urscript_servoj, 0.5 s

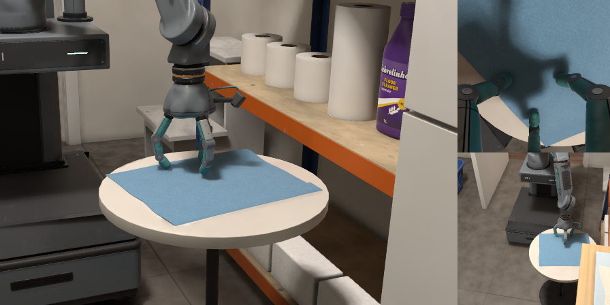R joints -27 61 91 -10 27 72, 557 250 482, 7 1 -100, 66 -75 4, 74, tips 0 -45 147, 39 22 147, -38 23 146. Torso joints 272. Camera 1645 -152 896, -87 38 -32, 39 92 3
servoj([-0.4762, 1.0673, 1.5949, -0.1778, 0.4758, 1.2617])
rq_move(122)
set_thumb([0.000, -0.045, 0.147])
set_index([0.039, 0.022, 0.147])
set_middle([-0.038, 0.023, 0.146])
set_torso([0.272])

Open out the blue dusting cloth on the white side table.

servoj([-0.4409, 1.1884, 1.2661, -0.2129, 0.7144, 1.1330])
set_index([0.038, 0.023, 0.147])
set_middle([-0.039, 0.023, 0.147])
